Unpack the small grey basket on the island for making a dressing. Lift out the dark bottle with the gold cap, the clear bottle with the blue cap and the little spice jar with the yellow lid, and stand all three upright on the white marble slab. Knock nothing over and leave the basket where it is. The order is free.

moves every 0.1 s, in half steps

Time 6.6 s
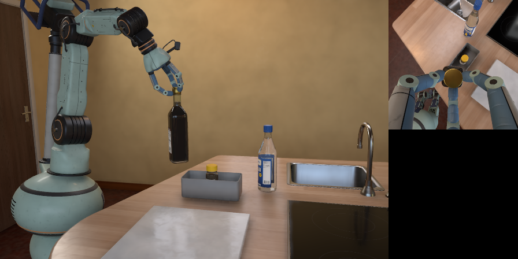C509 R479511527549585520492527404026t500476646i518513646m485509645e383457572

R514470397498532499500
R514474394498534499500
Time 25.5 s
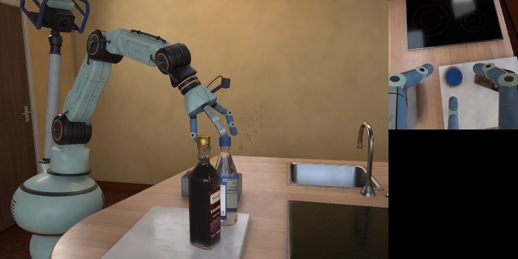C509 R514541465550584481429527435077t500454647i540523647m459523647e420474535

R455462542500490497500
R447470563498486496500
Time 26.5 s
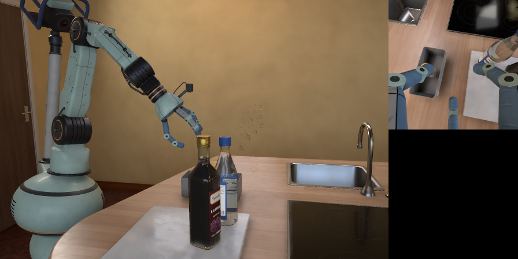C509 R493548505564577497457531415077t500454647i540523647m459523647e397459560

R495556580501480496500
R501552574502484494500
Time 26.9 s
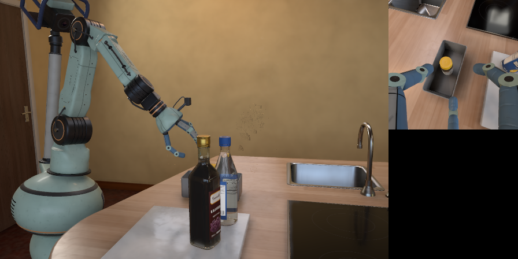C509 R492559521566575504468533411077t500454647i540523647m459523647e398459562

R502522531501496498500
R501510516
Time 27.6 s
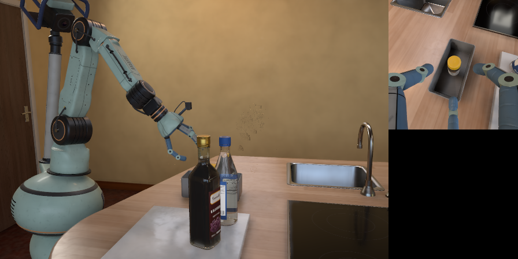C509 R493562525567574505470533411077t500454647i540523647m459523647e399459562

R533544499501498506500i495497499
R543560499499500509500t500504500i496498500m504498500
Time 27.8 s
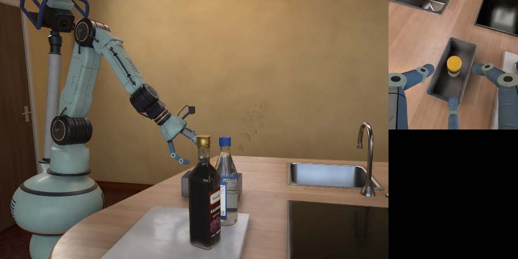C509 R496567525565576506470533410072t500456647i538522647m462522647e404461559

R544562500499500509500t500505500i496498500m504497500
R542554503t500503500i496498500m504498500
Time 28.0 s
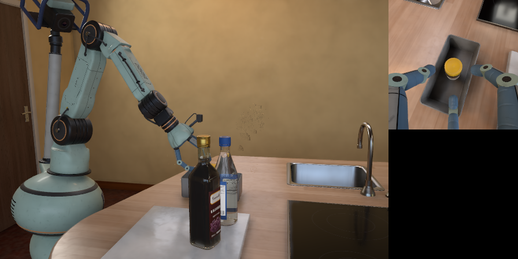C509 R501574525562578506469531410067t500458647i536521647m464521647e411464556

R532540503500500503500t500502500i498499500
R519524501t500504499i495497499m504498499
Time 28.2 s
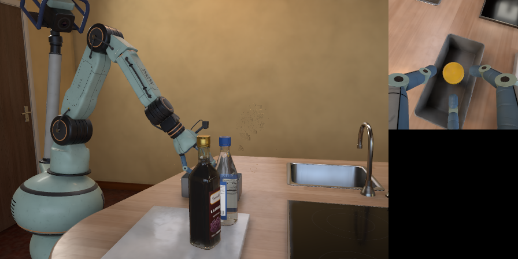C509 R505579525561579506469531410063t500460647i534519647m466520647e416467554

R507512500t500501500i500501500m500499500
Ri501501500
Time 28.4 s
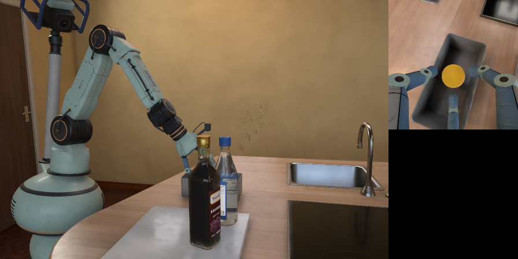C509 R506580525561579506469531410059t500462646i532519646m467519646e417468554

Rm499501500
Ri501500500
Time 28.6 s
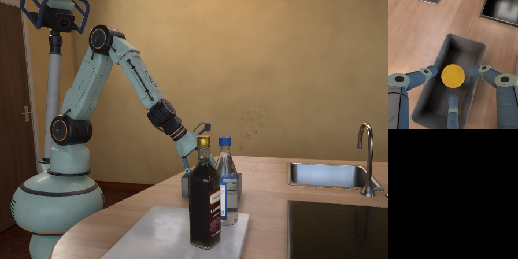C509 R506580525561579506469531410062t500461647i534520646m466519646e418468554

Rt500505500i496497500m504498500
hold
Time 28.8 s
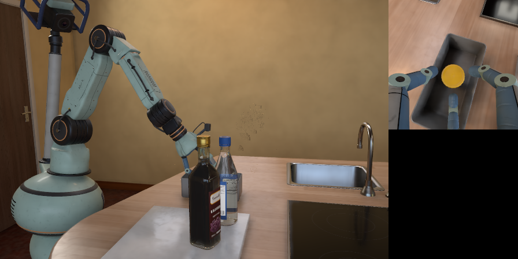C509 R506580525561579506469531410057t500464647i532518646m468519646e417468553

Rt500505500i496498500
Rt500505500i496498500m504498500
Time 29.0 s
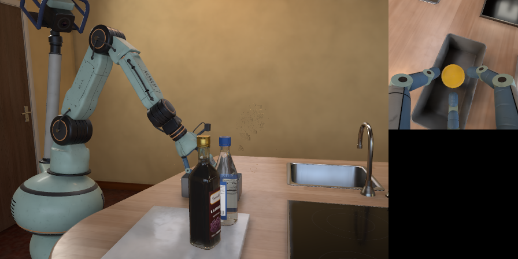C509 R506580525561579506469531410052t500467647i530517646m470517646e417468553

Rt500505500i496498500m504498500
Rt500505500i496498500m504498500
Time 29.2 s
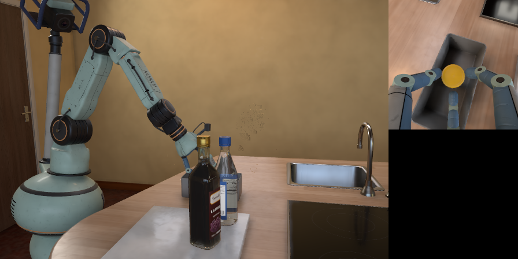C509 R506580525561579506469531410046t500470647i527516646m473516646e417468554

Rt500505500i496498500m504498500
Rt500501500i496498500m504498500
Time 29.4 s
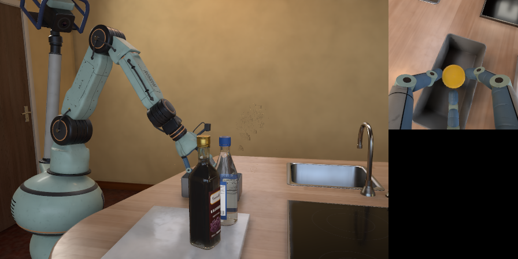C509 R506580525561579506469531410043t500471647i526516647m475515646e417468554

Rt500499500i501500500m504498500
Rm504498500
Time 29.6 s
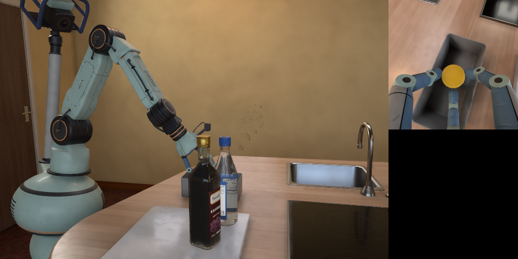C509 R506580525561579506469531410042t500470647i526515647m477514646e417468554

Rm504497501
Rm504497500
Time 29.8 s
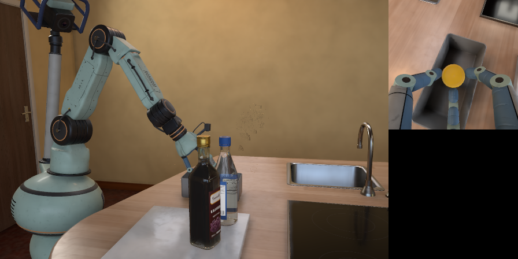C509 R506580525561579506469531410042t500470647i527516647m479513647e417468554

Rt500502499i498499499m501499499
Rt500506498i494497498m504497497
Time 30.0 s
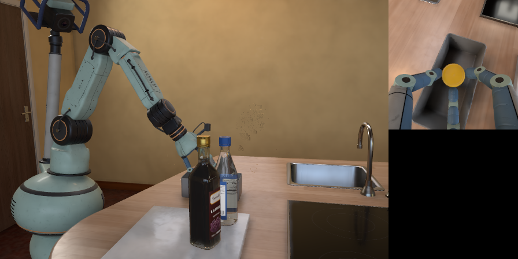C509 R506580525561579506469531410040t500470647i527515646m480512646e417468554

Rt500506498i493496498m505497497
hold
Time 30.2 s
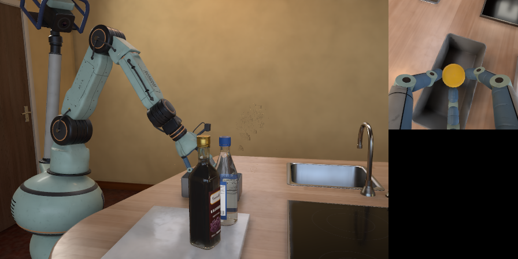C509 R506580525561579506469531410038t500472646i526515646m480511646e417468554

hold
hold
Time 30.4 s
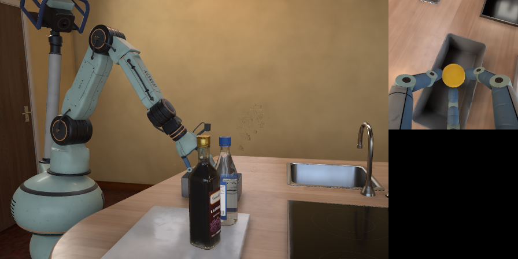C509 R506580525561579506469531410038t500472646i526515646m481511645e417468554

R502496501499500502500m504498499
R502492501499500504500
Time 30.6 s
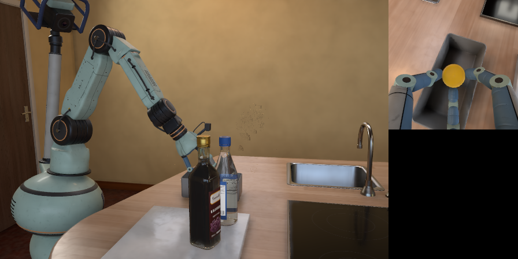C509 R506580525560580506469530410036t500472646i525516646m482510645e417467554

R502490501500502507500
R500488500500502507500i496494498m501500500
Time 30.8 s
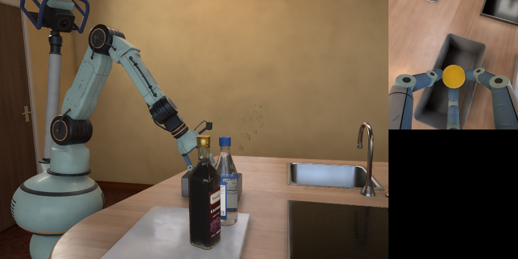C509 R506579525558581505467529410035t500472646i524516646m483510645e417467554

R500484500500500507500i497494499m498501501
R500478500499500509500t500503499i498494499m497502501
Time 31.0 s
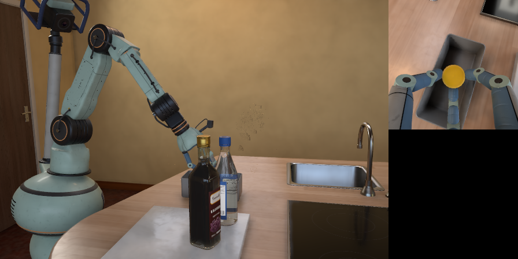C509 R506577525556583505466528410036t500472646i525516646m483510645e416467555

R497466500499502512500m499500500
R494452501499504512500t500504499m502499499
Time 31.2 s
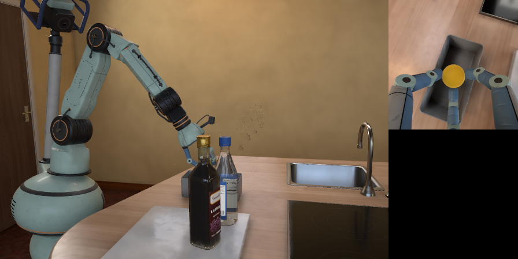C509 R506573526552585504464526410037t500472646i525515646m482511645e415466556

R486430500500508507500i496494498m503498499
R476410500500510503500t500505499
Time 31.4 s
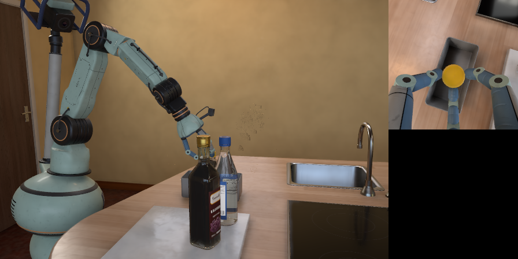C509 R504565525551586503461526412035t500472646i525515646m484510645e410464558

R461402499499510502500
R450406494499512502500
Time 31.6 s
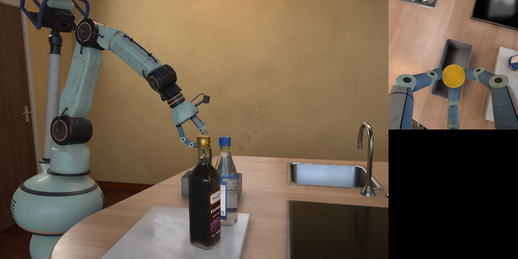C509 R499554525550586500458525413035t500472647i525515646m484509645e403460562

R440420484500514500500
R430434474500514500500
